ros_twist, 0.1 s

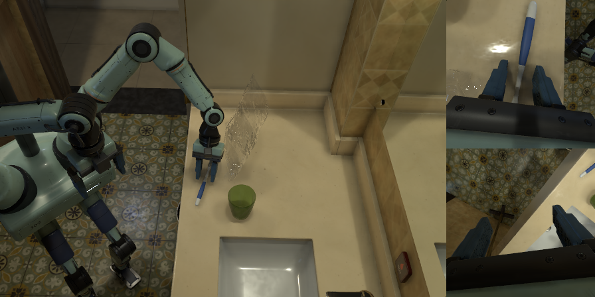R 294 45 1134, 0 0 -100, 0 100 0, 94. L 271 387 806, 23 -36 -91, -84 -55 0, 40. Camera 918 -158 1961, -46 45 -77, 69 73 1

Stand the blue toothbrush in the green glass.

right_twist: {linear: {x: 0.000, y: 0.000, z: 0.000}, angular: {x: 0.00, y: 0.00, z: 0.00}}
right_gripper: {position: 0.094}
left_twist: {linear: {x: 0.000, y: 0.008, z: 0.004}, angular: {x: 0.00, y: 0.00, z: 0.00}}
left_gripper: {position: 0.040}
